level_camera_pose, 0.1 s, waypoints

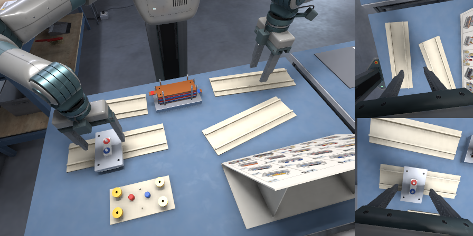R -264 524 279, 0 100 0, 97 0 23, 108. L 269 473 522, 0 100 0, 22 0 -98, 68. Base. Camera 603, -4 82 57, 100 5 0
R434631320500600500597500523108 L567618380500600500522500402068 B500500500

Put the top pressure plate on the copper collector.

R433634320500600500597500524108 L567618380500600499522499402068
